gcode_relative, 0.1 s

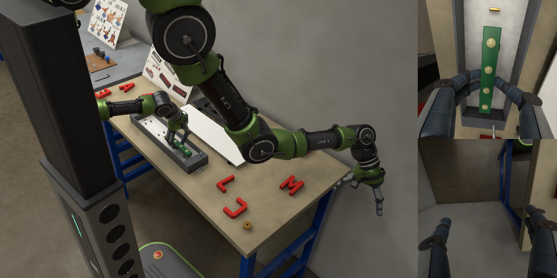R 531 -554 102, 0 0 -100, 7 100 0, 126, tips 0 -75 146, 12 74 147, -12 74 147. L 341 131 49, -4 1 -100, 99 -11 -5, 19, tips 0 18 145, 12 -18 146, -12 -17 146. Base. Camera -329 -704 961, 55 54 -64, 70 -71 0

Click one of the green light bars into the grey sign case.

T2 G91 G1 X-0.4 Y0.0 Z-4.0 A0.0 B0.0 C0.0 S4.1
